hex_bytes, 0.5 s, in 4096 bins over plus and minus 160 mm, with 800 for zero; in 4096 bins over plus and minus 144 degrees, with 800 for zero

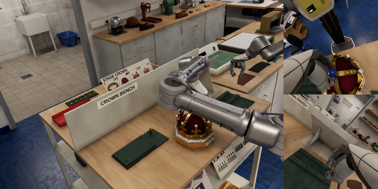R 500 696 1322, 0 100 -1, -67 0 75, 20, tips 16 33 134, 26 69 136, 7 69 135, -11 44 71. L 199 727 1074, -28 95 16, -85 -32 41, 23, tips 15 -30 134, 25 -69 135, 6 -68 135, -11 -46 60. Base. Camera 1797, -6 50 86, 99 11 0

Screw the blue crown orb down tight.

800800800800800800CEC80080080080080080080080080080080080080880680180379E915ED680080080080080080080D7F880C800800800800800800
